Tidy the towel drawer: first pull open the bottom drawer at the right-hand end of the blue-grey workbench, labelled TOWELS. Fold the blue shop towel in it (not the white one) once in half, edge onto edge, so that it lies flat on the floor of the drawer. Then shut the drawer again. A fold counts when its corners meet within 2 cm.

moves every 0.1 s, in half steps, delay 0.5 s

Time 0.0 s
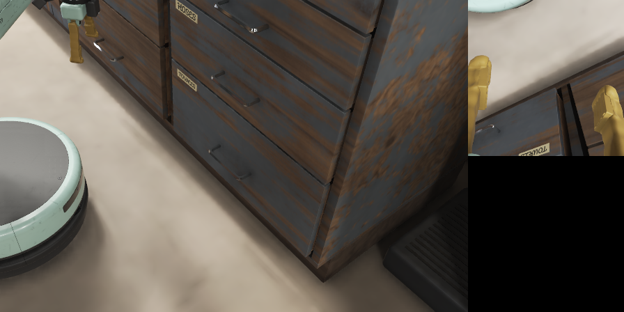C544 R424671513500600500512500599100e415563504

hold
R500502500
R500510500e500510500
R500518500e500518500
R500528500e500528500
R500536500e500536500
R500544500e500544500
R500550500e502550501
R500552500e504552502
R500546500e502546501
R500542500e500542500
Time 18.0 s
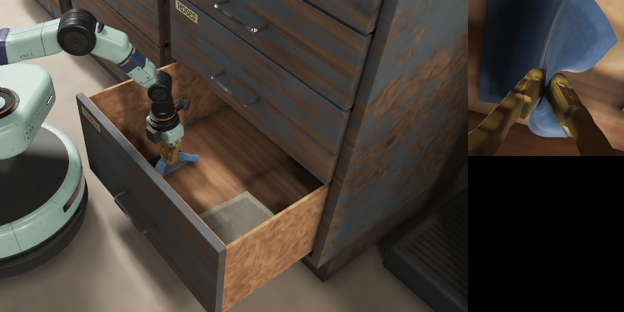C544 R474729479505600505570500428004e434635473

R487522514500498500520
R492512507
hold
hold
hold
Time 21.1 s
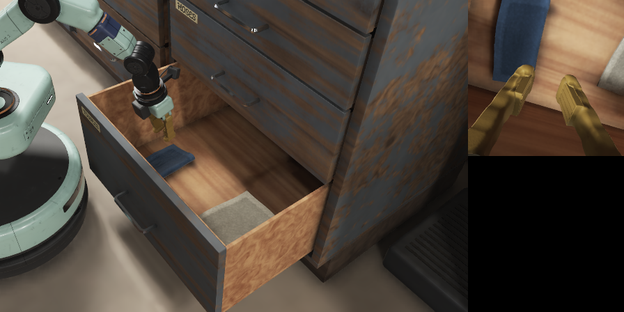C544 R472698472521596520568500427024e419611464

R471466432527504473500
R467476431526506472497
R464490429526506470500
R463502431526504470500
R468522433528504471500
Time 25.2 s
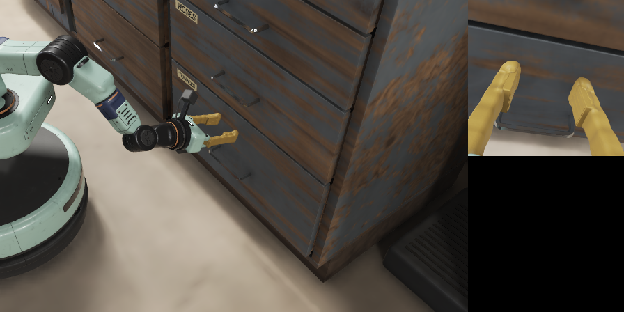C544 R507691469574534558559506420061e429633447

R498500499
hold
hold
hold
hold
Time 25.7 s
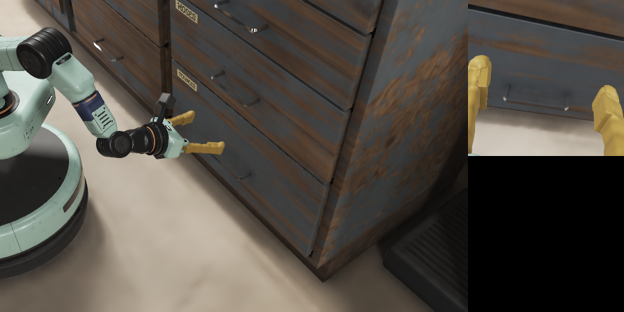C544 R498688462575534557559505420100e426629444

hold
hold
hold
hold
hold
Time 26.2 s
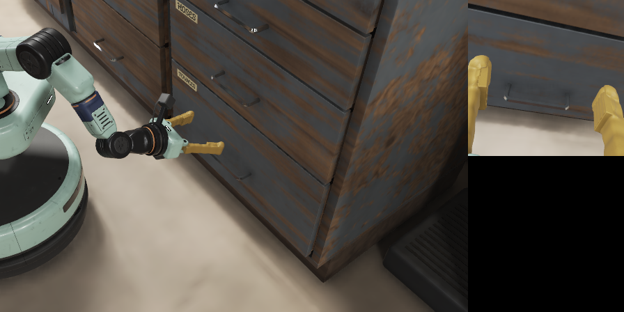C544 R498688462574534558560506420100e426629444

hold
hold
hold
hold
hold
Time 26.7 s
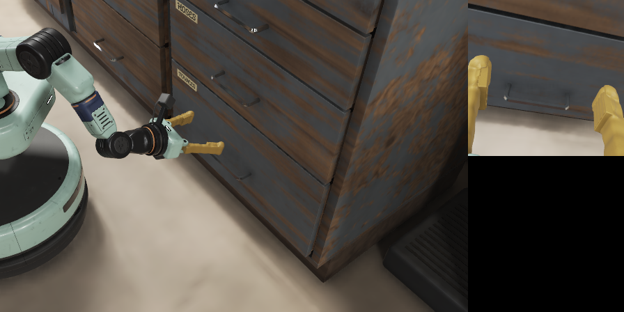C544 R498688462574534558560506420100e426629444

done
